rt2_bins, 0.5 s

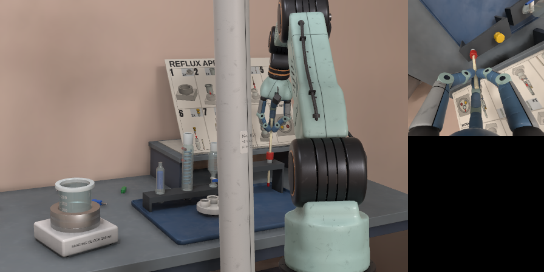R 577 -296 1083, 21 -4 -98, 88 45 17, 2, tips 0 -10 146, 8 4 146, -7 4 146. Base. Camera -776 640 1403, 86 -46 -21, -46 -89 3

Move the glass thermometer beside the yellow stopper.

0 128 128 122 128 128 128 255 128 128 128 128 128 128 128 128 128 128 128 128
